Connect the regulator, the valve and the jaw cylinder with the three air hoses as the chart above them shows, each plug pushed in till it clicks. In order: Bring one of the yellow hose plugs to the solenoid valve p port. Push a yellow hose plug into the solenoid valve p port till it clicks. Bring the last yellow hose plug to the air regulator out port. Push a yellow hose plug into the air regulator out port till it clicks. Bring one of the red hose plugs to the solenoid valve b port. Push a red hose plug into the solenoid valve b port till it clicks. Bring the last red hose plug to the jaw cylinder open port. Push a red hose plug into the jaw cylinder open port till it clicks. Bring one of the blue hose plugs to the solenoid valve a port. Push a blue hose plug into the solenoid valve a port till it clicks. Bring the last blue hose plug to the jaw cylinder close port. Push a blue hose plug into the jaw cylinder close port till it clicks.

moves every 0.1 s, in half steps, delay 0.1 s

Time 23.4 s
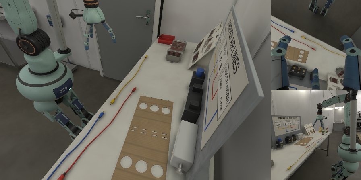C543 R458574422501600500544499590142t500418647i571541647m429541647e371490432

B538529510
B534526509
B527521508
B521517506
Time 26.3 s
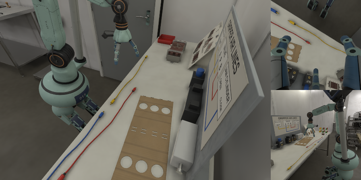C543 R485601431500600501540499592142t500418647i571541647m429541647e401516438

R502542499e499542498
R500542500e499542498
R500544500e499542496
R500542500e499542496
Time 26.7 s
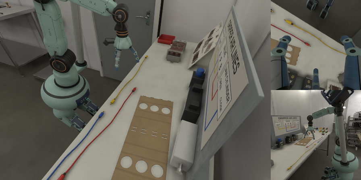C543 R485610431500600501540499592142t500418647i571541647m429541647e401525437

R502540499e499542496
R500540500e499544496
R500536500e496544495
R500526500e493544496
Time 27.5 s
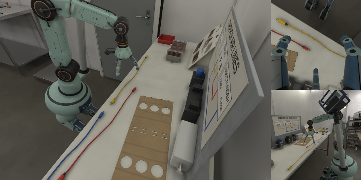C543 R485623431501600500540499592142t500418647i571541647m429541647e400541436

hold
hold
R500500500
hold
Re495516497
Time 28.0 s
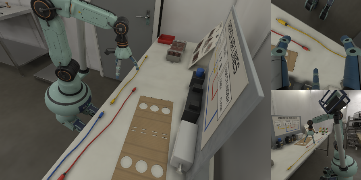C543 R485623431501600501540499592142t500418647i571541647m429541647e400540436

R500500500e493530496
Re492538494
Re492536494
R500500500e494536494
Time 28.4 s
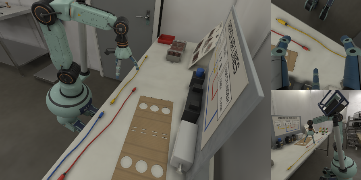C543 R485623431501600500540499592142t500418647i571541647m429541647e399545435

Re496532495
R502502499e499524496
Re499516498
hold
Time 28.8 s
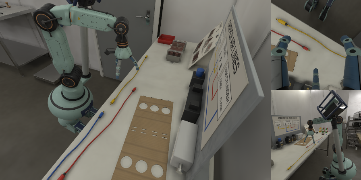C543 R485623431501600500540499592142t500418647i571541647m429541647e398552434

hold
Rt500501500i499499500m501499500
Rt500502500i495497501m505497501
Rt500521506i480489506m520489506
Rt500529507i480489505m520489505
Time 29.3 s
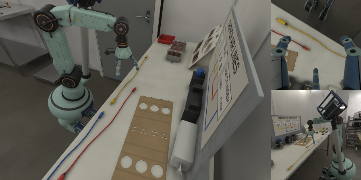C543 R485623431501600501540499592142t500419647i569540647m431540647e398553434

Rt500529506i480489504m520489504
Rt500533501i480488502m520488502
Rt500536495i480488500m520488500
Rt500536491i480489499m520489499
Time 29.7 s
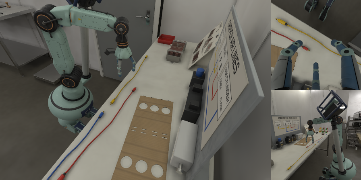C543 R485623431501600501540499592086t500453654i546527652m454527652e398553434

Rt500534486i483490497m517490497
Rt500531481i487493496m513493496
Rt500528478i491495496m509495496
Rt500524476i494496496m506496496
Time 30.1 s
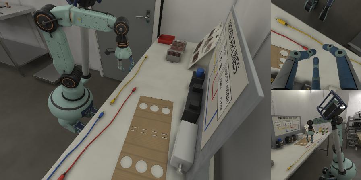C543 R485623431501600501540499592023t500498640i524514650m476514650e398553434

Rt500519479
R499502496t500514482
R492506480500506500500t500507485
R484510463501514498500t500503491
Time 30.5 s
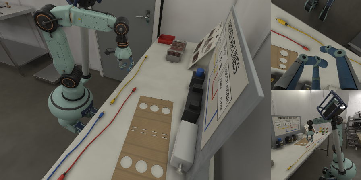C543 R485623431501600501540499592029t500525613i519511646m481511646e398553434

R484510463505530496500t500500495
R487508471508544493500t500500496
R490506476508550493500t500499496
R489506476508554491500t500500496
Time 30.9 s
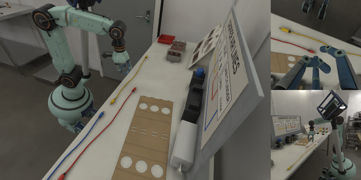C543 R482625424504600504558494581031t500528603i519510646m481511646e394553437

R489506478508556491500
R489506478507554489500t500500499
R492506480505552488500
R490506480505554488500t500500501
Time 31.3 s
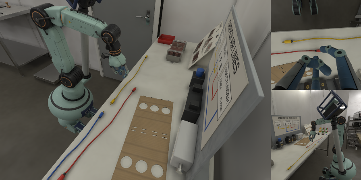C543 R480626419513599507585485551031t500528599i519510646m481510646e390553442

R490506482503554489500
R490506482503554489500t500500501
R490506482500554487500t500500502
R490506482498554488500t500501502
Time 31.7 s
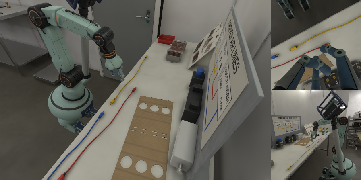C543 R478628414524597503596476513031t500528600i519510646m481510646e384553446

R491506484498552488500t500501502
R493508483496554487500
R493508485494554487500
R493508485495552489500
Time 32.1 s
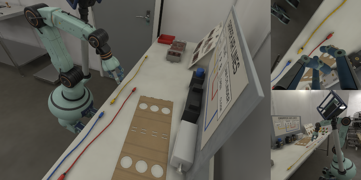C543 R477629410532594491591467474031t500529602i519510646m481510646e378554449

R493508483495554489500
R493508483493554490500
R493510485491554490500
R493512485489554491500
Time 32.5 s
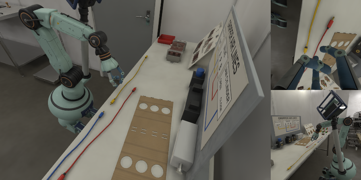C543 R475631406532591474571459443032t500529602i519510646m481510646e373555445

R495512485489556493500
R496510487489554493500
R498512486488554493500
R496514487486554494500
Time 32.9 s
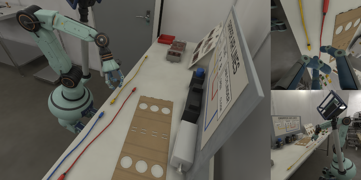C543 R474633403523587456541451423032t500529602i519510646m481510646e376555437

R496516487486554496500
R498516486487556498500
R498518486487554500500
R498522488487554500500
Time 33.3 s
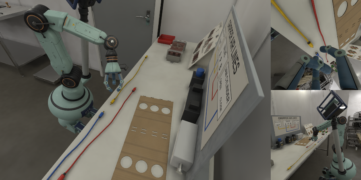C543 R472636399504582442507442419031t500529602i519510646m481510646e389553433

R498522488488552502500
R498524488489550504500
R499528490490538503500
R498530492494524502500
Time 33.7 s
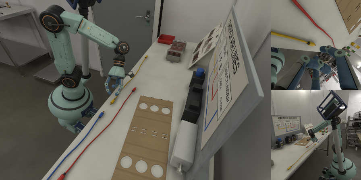C543 R471641397480576439477435427032t500529602i519510646m481510646e406554433

R499518496498510501500
hold
R500500500
hold
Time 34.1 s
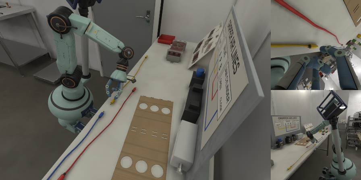C543 R471645396472574439470433432032t500529602i519510646m481510646e413555433

hold
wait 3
R496512499
R493522496
R494528495
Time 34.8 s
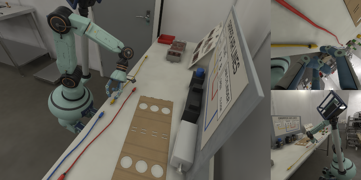C543 R471646395473575439470433432031t500529602i519510646m481510646e413555433

R495528497
R498528499498498501500
R500524500
R500514500499500498500
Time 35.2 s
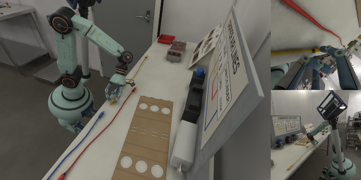C543 R469652395473574439470433432032t500529602i519510646m481510646e416556433

hold
hold
hold
Ri499500501m501500501
R500498500
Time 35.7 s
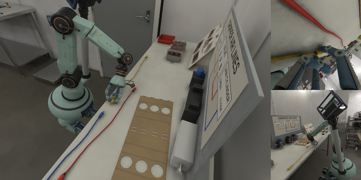C543 R469654395473574438470433432031t500529602i518511646m481511646e416556433

Ri499499501
hold
Ri500500499
Rm500500499
hold
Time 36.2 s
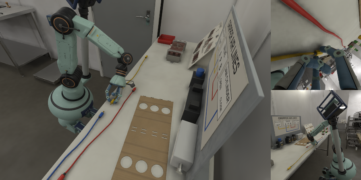C543 R470654395473574438470433432030t500529602i517510647m482510647e416556433

hold
Ri492495500m509495500
Ri488493496m512493496
Ri487492495m513492495
Ri485491492m515490491
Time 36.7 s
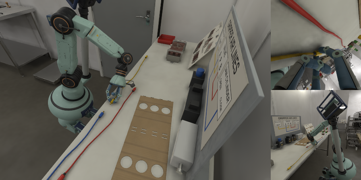C543 R469653395473574438470433432024t500529602i514508647m487508647e416556433

Ri484491490m516490489
Rm516491490
hold
Rm516494491
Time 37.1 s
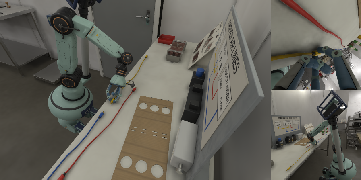C543 R469653395473574438470433433021t500529602i513505645m488505645e416556433

Ri484495492
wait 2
R508478500
R518448499500498500500
R526422496500482500500
